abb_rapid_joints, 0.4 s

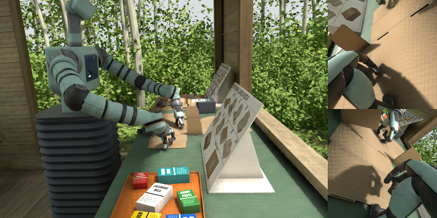R joints 39 63 -57 80 141 -45 -66, 482 -278 4, 10 22 -97, 41 88 24, 27, tips 11 12 91, 13 66 91, 5 36 62. L joints 54 20 -54 67 80 -60 -5, 520 -17 -1, 0 1 -100, -42 91 1, 23, tips 11 -14 90, 14 -63 90, 5 -36 61. Torso joints 310. Base. Camera 556 -1359 434, -8 97 -24, 100 7 -6
T_ROB_R: MoveAbsJ [38.8,63.5,-57.0,79.8,140.8,-45.4,-66.2], vmax, fine, tool0;
T_ROB_R: g_MoveTo 27.1;
T_ROB_R: Set_thumb [11.0,11.5,90.7];
T_ROB_R: Set_index [13.3,66.1,91.5];
T_ROB_R: Set_middle [5.4,36.4,62.1];
T_ROB_L: MoveAbsJ [54.1,19.5,-53.7,67.3,80.0,-60.2,-4.6], vmax, fine, tool0;
T_ROB_L: g_MoveTo 23.0;
T_ROB_L: Set_thumb [10.6,-14.1,89.5];
T_ROB_L: Set_index [13.8,-63.0,89.5];
T_ROB_L: Set_middle [5.0,-36.4,60.9];
Set_torso [310.3];
Set_base [0.0,0.0,0.0];

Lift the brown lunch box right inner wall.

T_ROB_R: MoveAbsJ [38.9,63.2,-56.7,80.3,140.8,-45.1,-66.1], vmax, fine, tool0;
T_ROB_R: g_MoveTo 13.2;
T_ROB_R: Set_thumb [15.1,14.8,89.9];
T_ROB_R: Set_index [13.3,66.0,91.4];
T_ROB_R: Set_middle [5.5,36.2,62.8];
T_ROB_L: MoveAbsJ [53.3,18.8,-53.6,65.3,80.4,-58.7,-7.4], vmax, fine, tool0;
T_ROB_L: g_MoveTo 26.2;
T_ROB_L: Set_thumb [12.8,-12.8,90.2];
T_ROB_L: Set_index [13.1,-65.1,91.3];
T_ROB_L: Set_middle [5.0,-36.4,60.4];
Set_torso [309.4];
Set_base [0.0,0.2,0.0];
